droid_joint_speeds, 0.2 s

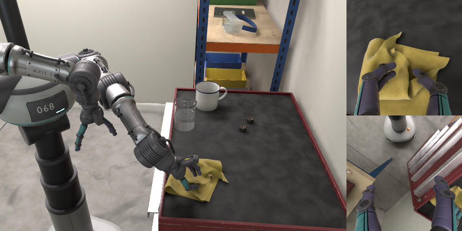R joints 141 -8 48 76 -24 -73 -38, 324 32 1090, 0 0 -100, 0 100 0, 83, tips 0 -50 96, 8 49 97, -8 49 97. L joints 103 -14 -9 33 -33 -64 152, 516 201 983, 28 60 -75, 64 -70 -32, 24, tips 0 18 96, 8 -17 96, -8 -17 97. Torso joints 350. Camera 891 -208 1573, -62 54 -57, 65 76 1

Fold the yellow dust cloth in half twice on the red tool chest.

[0.00, 0.00, 0.00, 0.00, 0.00, 0.00, 0.00, 0.00, 0.000, 0.000, 0.000, 0.000, 0.000, 0.000, 0.000, 0.000, 0.000, -0.09, -0.02, -0.05, -0.09, -0.04, -0.03, 0.04, 0.71, 0.000, 0.000, 0.000, 0.000, 0.000, 0.000, 0.000, 0.000, 0.000, 0.000]
